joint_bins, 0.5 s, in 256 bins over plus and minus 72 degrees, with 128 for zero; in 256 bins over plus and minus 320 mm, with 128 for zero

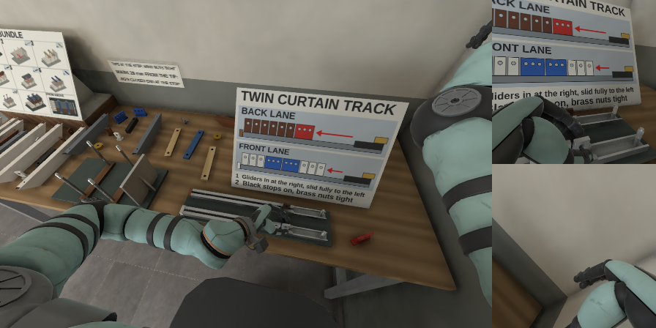R joints 98 10 66 70 91 128 93, 620 -364 371, 0 0 -100, 100 0 0, 81, tips 13 -10 103, 18 89 104, 3 89 105. L joints 39 40 -75 132 10 -70 146, 329 -35 46, 4 -78 -63, -100 -5 0, 18, tips 13 -24 105, 18 -55 105, 3 -55 105. Torso joints 266. Base. Head 12 46. Camera 124 16 546, 60 14 -78, 20 -98 -2

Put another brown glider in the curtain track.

128 128 128 128 128 128 128 255 128 128 128 128 128 128 128 128 128 131 129 132 134 137 122 126 57 128 128 128 128 128 128 128 128 128 128 128 128 128 128 128
